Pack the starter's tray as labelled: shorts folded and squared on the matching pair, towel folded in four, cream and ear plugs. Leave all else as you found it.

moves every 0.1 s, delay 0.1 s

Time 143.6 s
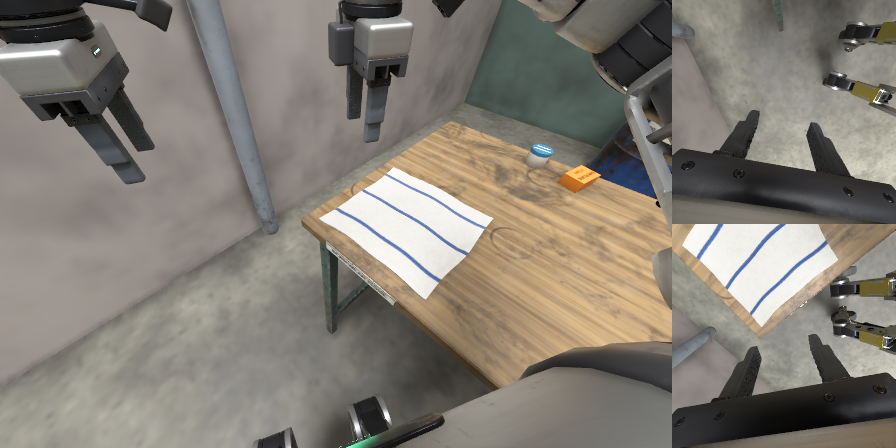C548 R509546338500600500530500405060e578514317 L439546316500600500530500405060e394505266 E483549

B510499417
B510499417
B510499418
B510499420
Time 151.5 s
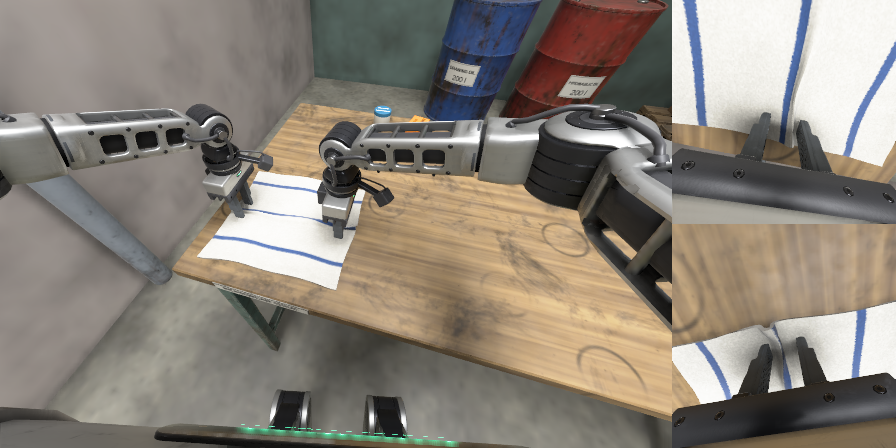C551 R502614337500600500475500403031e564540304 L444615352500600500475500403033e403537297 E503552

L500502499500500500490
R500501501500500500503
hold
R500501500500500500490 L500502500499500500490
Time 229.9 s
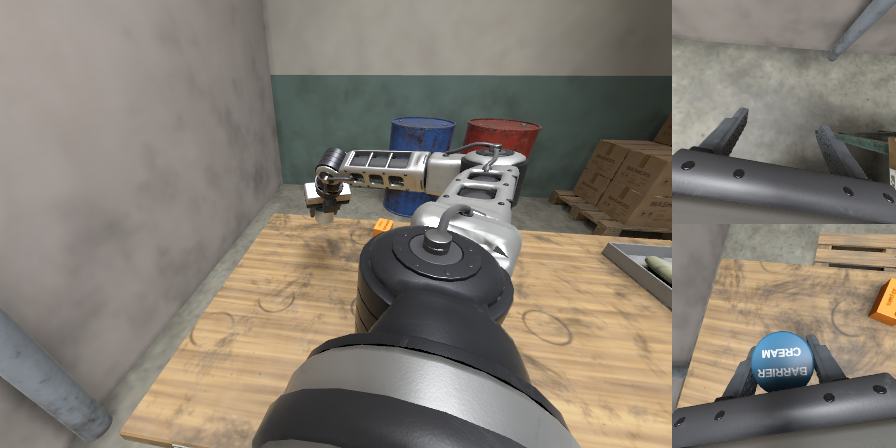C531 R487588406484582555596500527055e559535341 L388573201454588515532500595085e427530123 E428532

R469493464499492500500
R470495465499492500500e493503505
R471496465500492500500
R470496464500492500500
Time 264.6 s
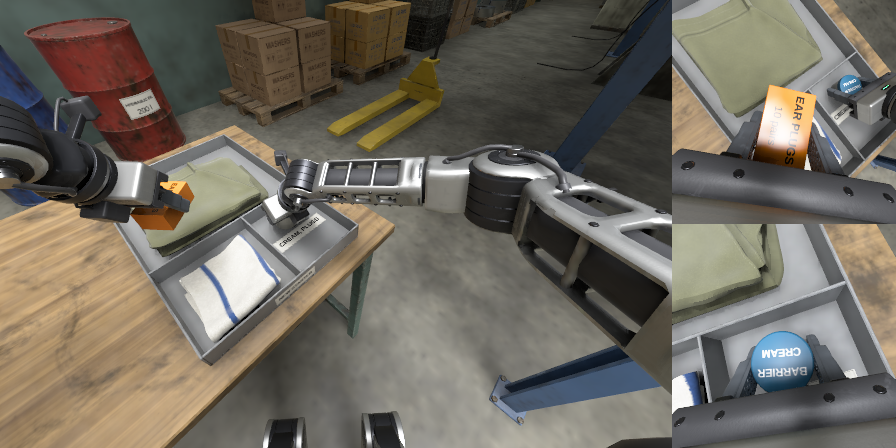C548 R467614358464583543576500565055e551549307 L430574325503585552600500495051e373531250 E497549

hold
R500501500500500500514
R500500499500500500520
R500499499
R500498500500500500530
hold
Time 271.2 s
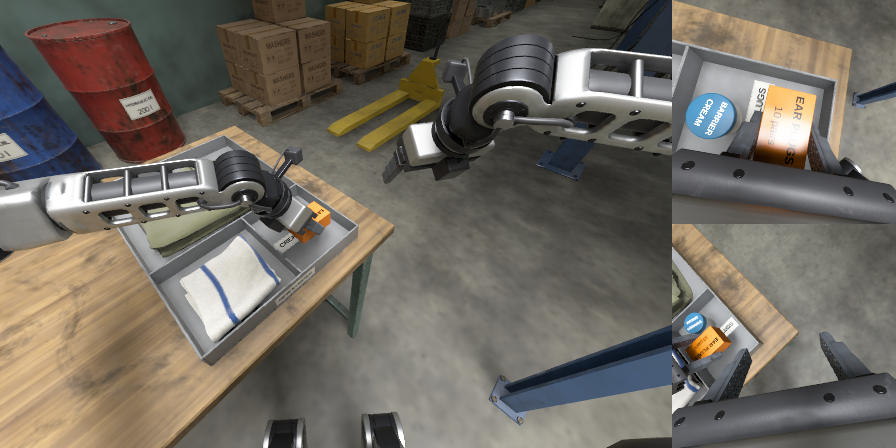C548 R533569341487585550597500525085e608526288 L487604341536585538573500431051e403549288 E497549

L501518499
L500514499
L500510499
L500508499
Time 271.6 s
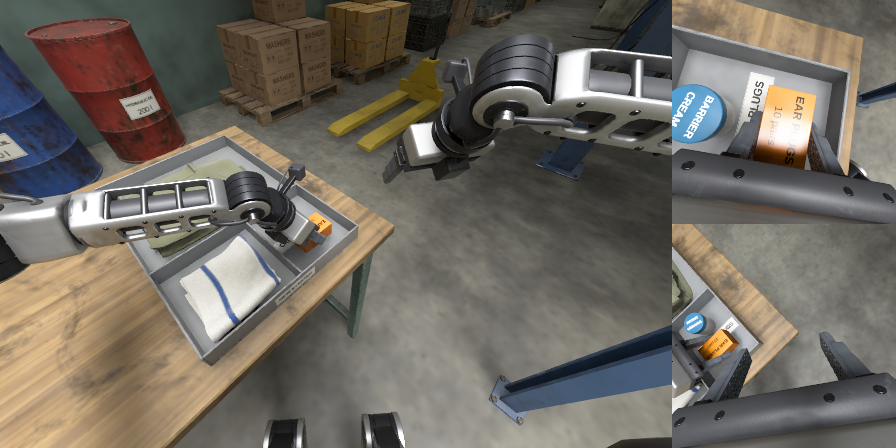C548 R533569341487585550597500525085e608526288 L487612341536585538573500431051e404552287 E497549

L500506500e501500502
L499505500
L499503500
L499502500
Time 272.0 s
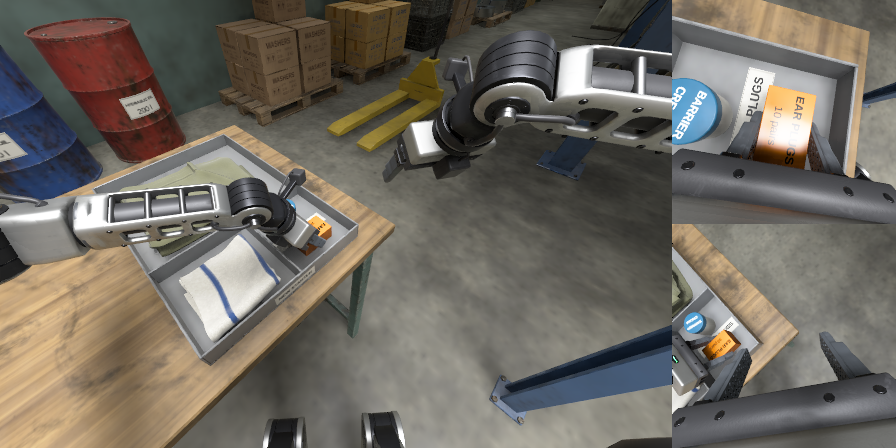C548 R533569341486585550597500525085e608525288 L487613340536585538573500431051e404552287 E497549

L500502500
hold
hold
L500501499500500500505
L501502499500500500516
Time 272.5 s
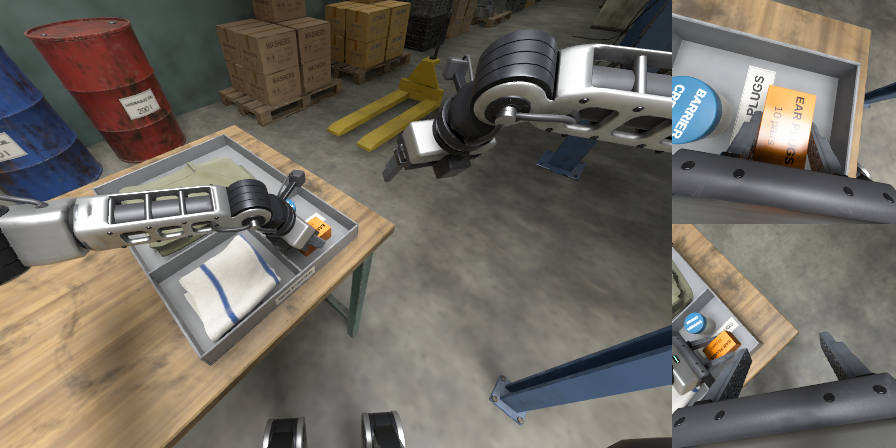C548 R533569341487585550597500525085e608525288 L487614341536585538573500431051e404552287 E497549

hold
L500500500500500500506
hold
hold
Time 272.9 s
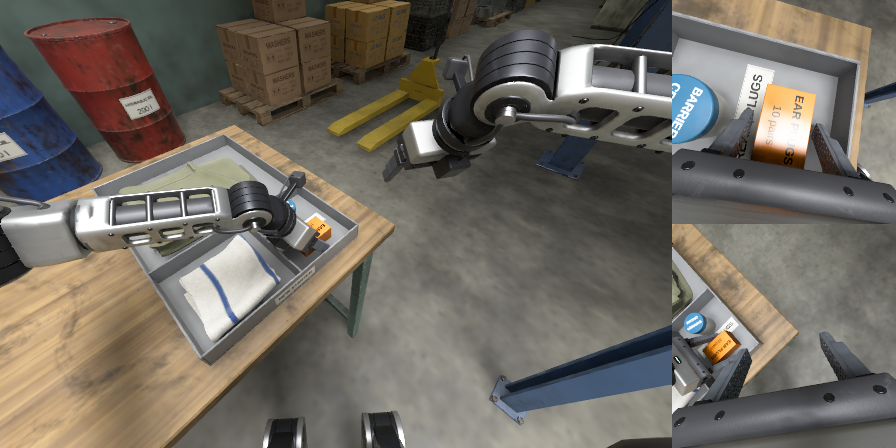C548 R533569341487585550597500525085e608525288 L487614340536585538573500432073e404552287 E497549

L500499500
L499496500
L499489500
L499482499
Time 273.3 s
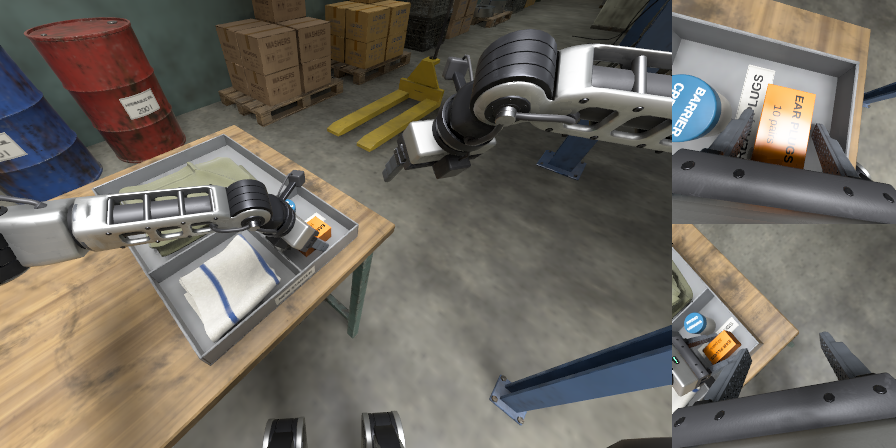C548 R533569341487585550597500525085e608525288 L487612340536585538573500432073e403551287 E497549

L498478498
L497477497
L496477496
L495476495500499500503
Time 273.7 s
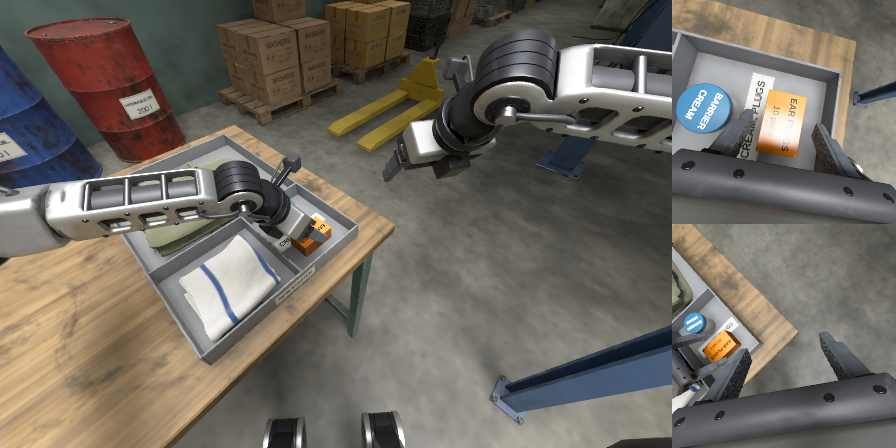C548 R533569341487585550597500525085e608525288 L485602339536585538573500432073e401547287 E497549

L491475493500497501500
L488474492500495500505
L483475490499494500500e485484491
L478475488499494500503
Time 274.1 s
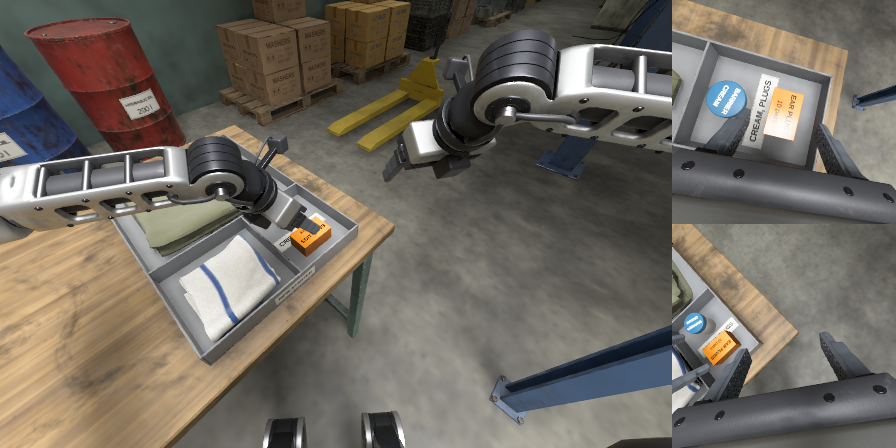C548 R533569341486585550597500525085e608525288 L480591335533585540577500436079e395541284 E497549

L474474487500494500500
L471475486500493500503
R500500500 L469478485500493500500
L469483484500492500500
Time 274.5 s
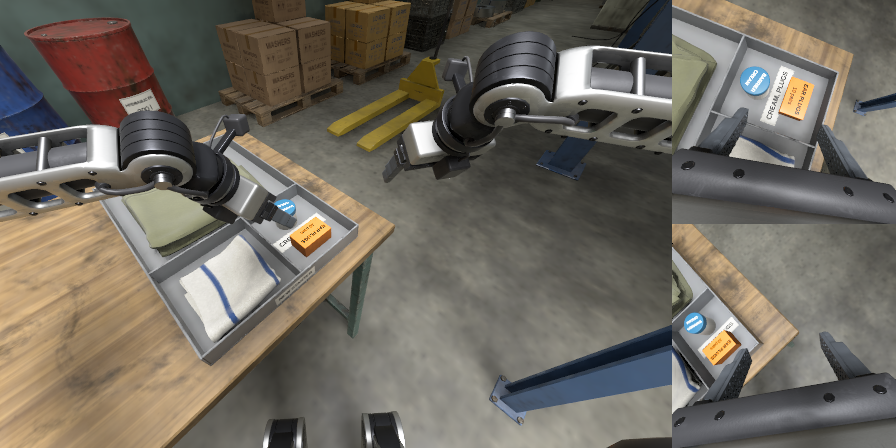C548 R533569341486585550597500525085e608525288 L467580329529585544583500445085e386536275 E497549

L469487484500491500500
L469489484500491500503
L468490485499490501500
L467490485499490500500
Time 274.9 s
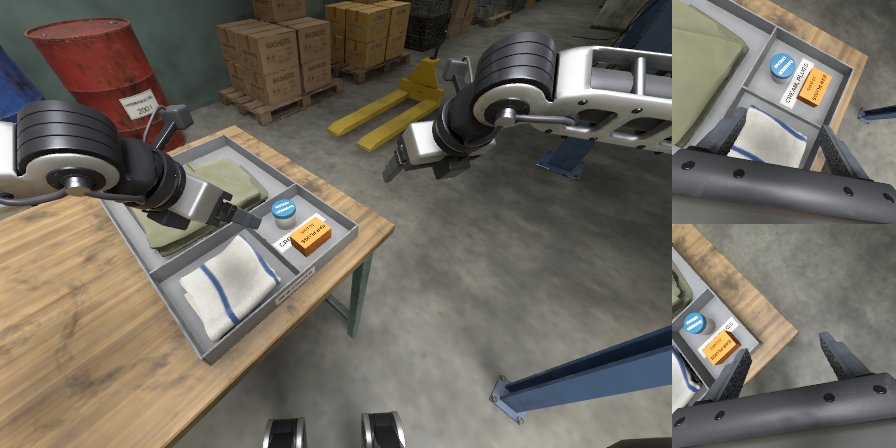C548 R533569341486585550597500525085e608525288 L454575322522585548590500457088e378533262 E497549

L466489484500490500500
L465488483500490500500
L465490483500491500500
L465493483500491500503
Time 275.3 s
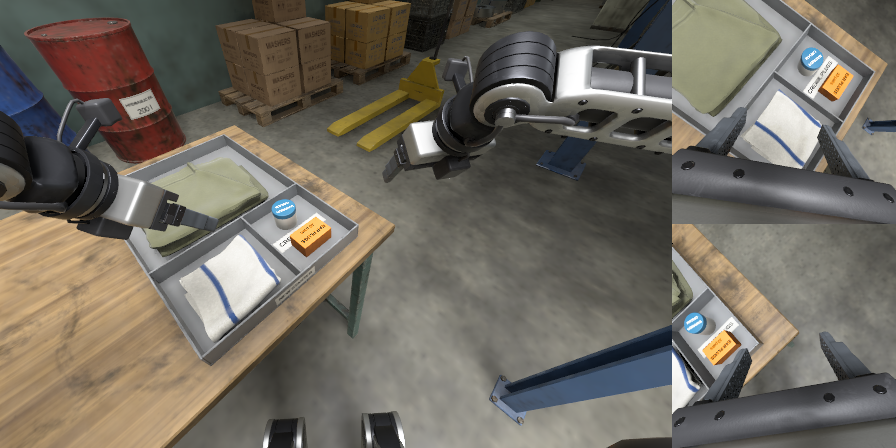C548 R533569341486585550597500525085e608525288 L438570315516585551596500471088e372530244 E497549

L465494483499491501500
L465494483499492501504
L466495484500492500500
L467496485500492500505
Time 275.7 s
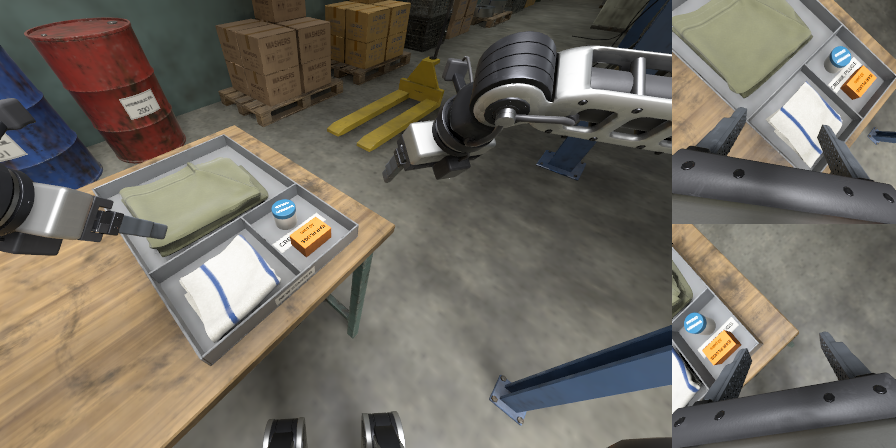C548 R533569341486585550597500525085e608525288 L423568307509585552599500483092e370527225 E497549

L469496487500493500500e504500464
L470497488500493500500
L473498488500493500500
L475499488499494500500
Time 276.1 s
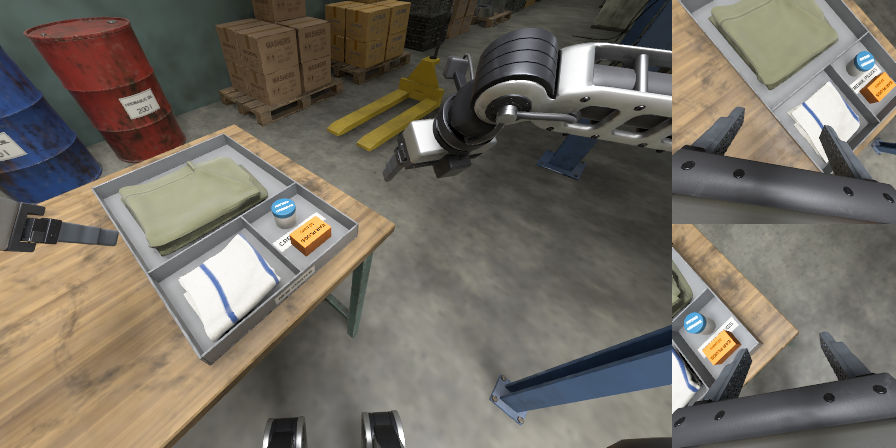C548 R533568341486585550597500525085e608525288 L410566301503585553600500494093e373526210 E497549

L477500490499495500500
L480501492500496500505
L488501495
L496500498500499501497
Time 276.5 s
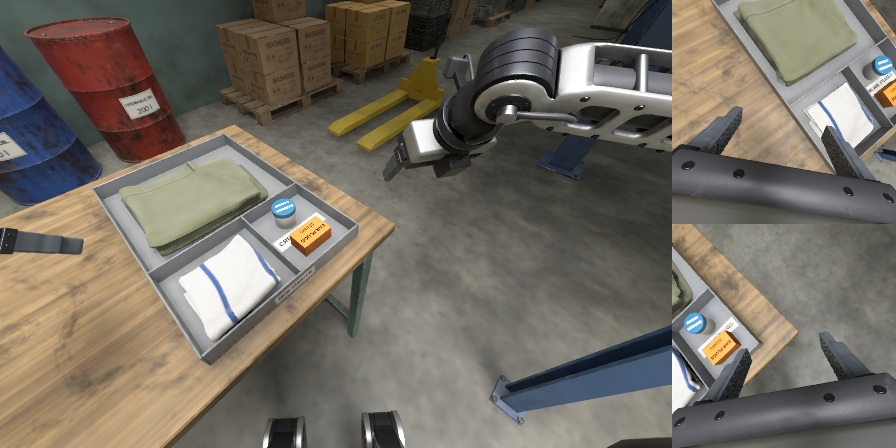C548 R533568341487585550597500525085e608525288 L402566298501585553600500500098e375525202 E497549

L500500500
hold
hold
hold
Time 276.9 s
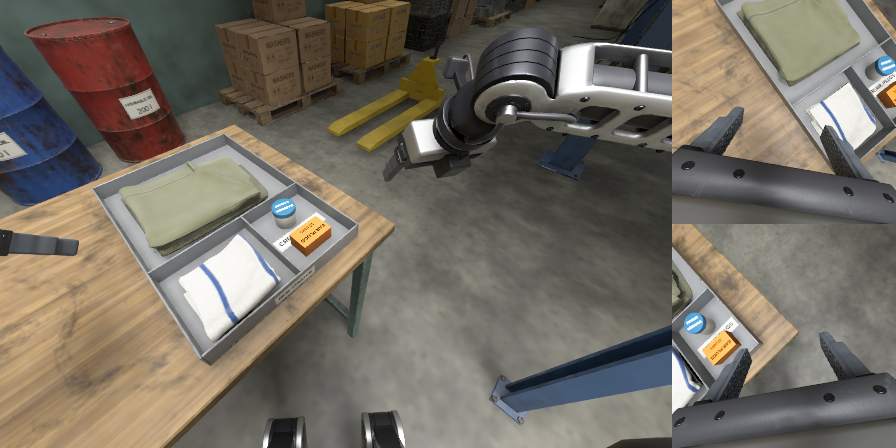C548 R533568341487585550597500525085e608525288 L402566298500585552600500500095e375525202 E497549

hold
hold
hold
hold
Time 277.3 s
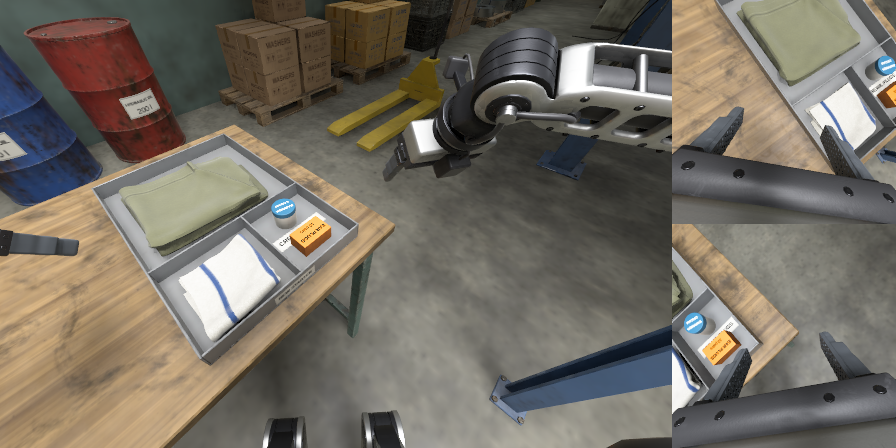C548 R533568341487585550597500525085e608525288 L402566298500585552600500500095e375525202 E497549

hold
hold
hold
hold
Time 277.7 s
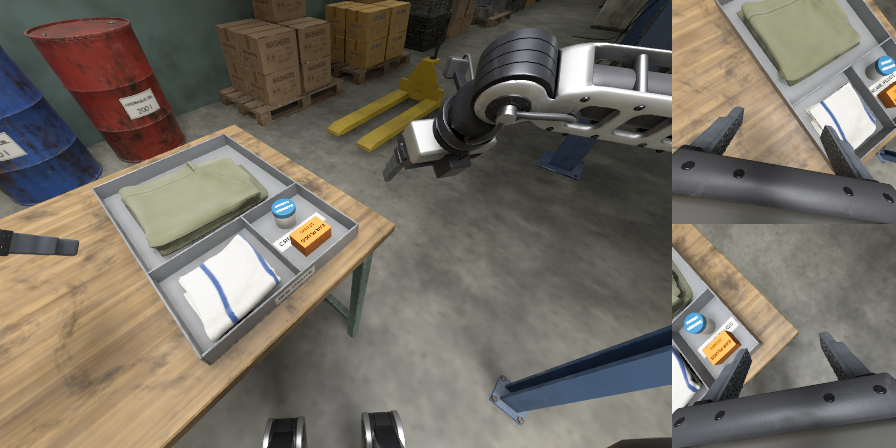C548 R533568341487585550597500525085e608525288 L402566298500585552600500500095e375525202 E497549

done
